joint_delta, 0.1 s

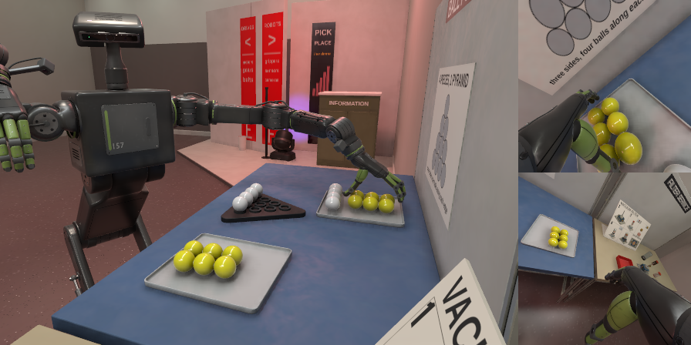R joints 0 96 38 134 -86 88 -132, 336 -315 230, 0 0 -100, 100 0 0, 96, tips 15 -12 123, 21 106 124, 4 106 125, -13 107 122, -28 104 102. L joints 84 54 -86 63 64 -56 41, 637 473 32, 2 1 -100, -91 -41 -2, 96, tips 15 28 113, 21 -124 111, 4 -126 111, -13 -127 108, -30 -122 87. Torso joints 355. Base. Camera 1108 -406 377, -71 65 -27, 67 74 0

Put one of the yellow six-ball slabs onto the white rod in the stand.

R500500500500500501500500 L492498500498496508505500t500498503i500507506m500507507r500508506l502505505
